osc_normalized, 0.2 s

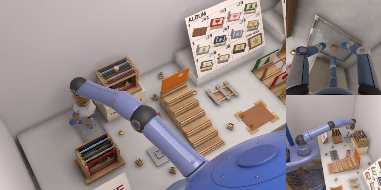R 699 102 44, 0 0 -100, 99 -10 0, 45, tips 0 -31 147, 26 15 146, -27 15 146. Base. Camera -142 461 1424, 47 -37 -80, -63 -78 0

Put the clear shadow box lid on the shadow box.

[0.001, 0.000, -0.031, 0.000, 0.000, 0.000, 0.48, 0.000, 0.030, 0.000, -0.026, -0.012, 0.000, 0.026, -0.012, 0.000, 0.000, 0.000, 0.000]
